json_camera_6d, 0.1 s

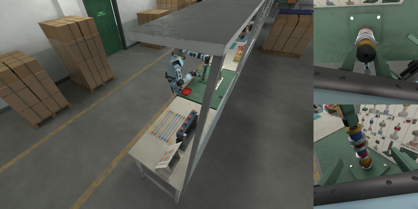R 782 -535 2322, 91 -5 41, 35 63 -69, 110. L 858 -617 2315, 6 71 70, -77 48 -42, 38. Base. Camera 2272, -7 -72 -69
{"right": {"position": [0.782, -0.535, 2.322], "rotation": [0.224, -0.773, -0.594, 0.346, 0.633, -0.693], "gripper": 0.110}, "left": {"position": [0.858, -0.617, 2.315], "rotation": [0.636, 0.515, -0.575, -0.770, 0.478, -0.423], "gripper": 0.038}, "base": [0.000, 0.000, 0.000]}

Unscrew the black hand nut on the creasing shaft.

{"right": {"position": [0.782, -0.535, 2.321], "rotation": [0.223, -0.773, -0.594, 0.345, 0.632, -0.694], "gripper": 0.110}, "left": {"position": [0.858, -0.618, 2.314], "rotation": [0.635, 0.515, -0.576, -0.770, 0.477, -0.424], "gripper": 0.031}, "base": [0.000, 0.000, 0.000]}
